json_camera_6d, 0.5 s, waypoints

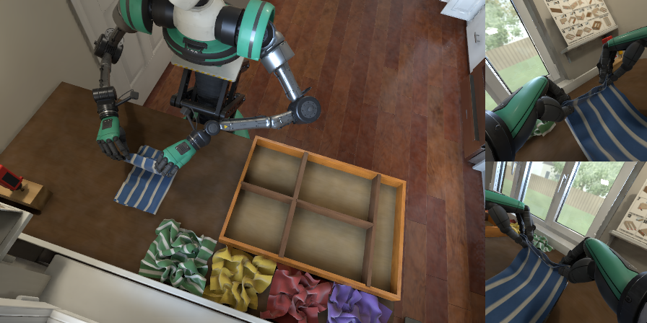R -398 -19 1005, 26 84 47, 7 47 -88, 0, tips 17 39 125, 23 52 126, 4 47 126, -13 47 122, -27 49 109. L -279 19 995, -62 57 54, 45 -30 84, 0, tips 18 -39 125, 22 -52 126, 5 -47 126, -12 -47 121, -28 -49 110. Base. Camera 1764, 7 -47 -88
{"right": {"position": [-0.398, -0.019, 1.005], "rotation": [0.963, -0.261, -0.067, 0.066, 0.471, -0.880], "gripper": 0.000, "thumb": [0.017, 0.039, 0.125], "index": [0.023, 0.052, 0.126], "middle": [0.004, 0.047, 0.126], "ring": [-0.013, 0.047, 0.122], "little": [-0.027, 0.049, 0.109]}, "left": {"position": [-0.279, 0.019, 0.995], "rotation": [-0.642, -0.764, 0.072, 0.455, -0.304, 0.837], "gripper": 0.000, "thumb": [0.018, -0.039, 0.125], "index": [0.022, -0.052, 0.126], "middle": [0.005, -0.047, 0.126], "ring": [-0.012, -0.047, 0.121], "little": [-0.028, -0.049, 0.110]}, "base": [0.000, 0.000, 0.000]}

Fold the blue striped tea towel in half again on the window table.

{"right": {"position": [-0.409, 0.017, 1.004], "rotation": [0.922, -0.233, -0.310, -0.090, 0.648, -0.756], "gripper": 0.000, "thumb": [0.017, 0.057, 0.119], "index": [0.020, 0.041, 0.122], "middle": [0.005, 0.042, 0.123], "ring": [-0.013, 0.047, 0.122], "little": [-0.027, 0.049, 0.109]}, "left": {"position": [-0.289, 0.056, 0.994], "rotation": [-0.667, -0.726, -0.169, 0.411, -0.547, 0.730], "gripper": 0.000, "thumb": [0.017, -0.057, 0.118], "index": [0.019, -0.038, 0.120], "middle": [0.005, -0.043, 0.123], "ring": [-0.012, -0.048, 0.121], "little": [-0.028, -0.049, 0.110]}, "base": [0.000, 0.000, 0.000]}
